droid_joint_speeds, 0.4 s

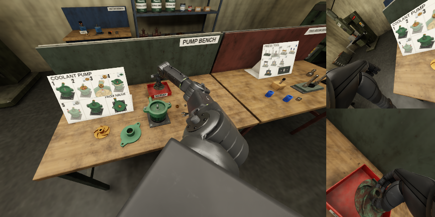R joints 36 60 -20 55 47 -56 21, 539 -651 89, 0 -1 -100, 79 -61 1, 20, tips 12 20 104, 21 53 105, 5 52 105, -8 36 47, -18 35 43. L joints 103 38 -90 105 68 -81 69, 559 102 305, 0 0 -100, -100 0 0, 81, tips 13 10 103, 18 -89 104, 3 -90 105, -11 -90 102, -24 -88 86. Torso joints 750. Base. Head -56 48. Camera 99 -68 599, 38 -56 -74, -83 -56 0

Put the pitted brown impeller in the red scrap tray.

[0.03, -0.10, -0.03, -0.16, -0.11, 0.13, 0.06, 0.93, 0.000, 0.000, 0.000, 0.000, 0.000, 0.000, 0.000, 0.000, 0.000, 0.000, 0.000, 0.000, 0.000, 0.000, 0.000, 0.00, 0.00, 0.00, 0.00, 0.00, 0.00, 0.00, 0.00, 0.000, 0.000, 0.000, 0.000, 0.000, 0.000, 0.000, 0.000, 0.000, 0.000, 0.000, 0.000, 0.000, 0.000, 0.000, 0.000, 0.000, 0.000, 0.000, 0.00, 0.00]
